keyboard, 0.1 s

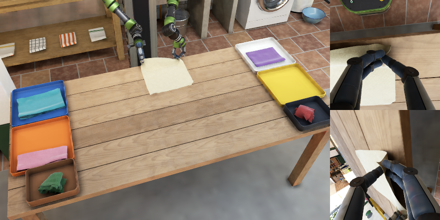R -160 1341 1666, 21 71 -67, -5 69 72, 0, tips 0 -6 146, 12 3 147, -12 6 148. L 91 1352 1725, 0 100 0, 99 0 12, 0, tips 0 2 145, 12 -9 147, -12 -11 146. Base. Camera 1393, 0 74 67, 100 0 0

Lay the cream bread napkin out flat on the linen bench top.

-
